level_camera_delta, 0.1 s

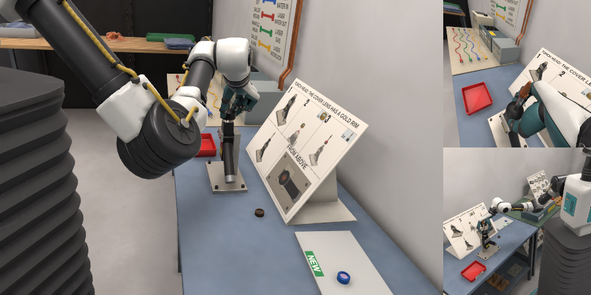R 39 300 853, -28 93 25, 67 0 74, 34, tips 13 23 124, 24 71 126, 5 71 125, -9 41 58, -21 40 53. Base. Camera 507, 3 43 90, 100 -6 0

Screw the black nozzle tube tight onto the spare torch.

R498501500500546500485t505524493i498485497m501488497r499501499l500501499 B500500500
